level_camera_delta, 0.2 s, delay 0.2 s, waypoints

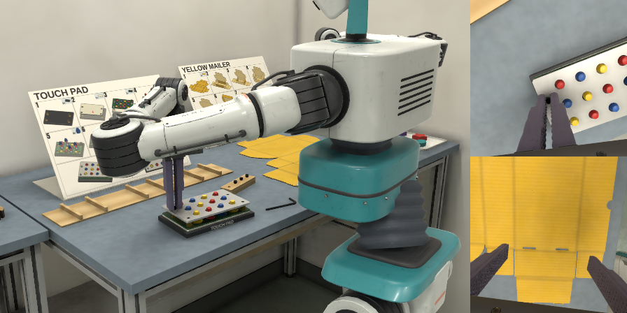R 261 404 1557, 0 100 0, 61 0 -79, 126. L -139 478 1148, 0 100 0, 91 0 42, 8. Base. Camera 1354, 0 30 95, 100 0 0

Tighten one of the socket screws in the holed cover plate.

R500500500500499500500 L500501501501506500507 B500500500
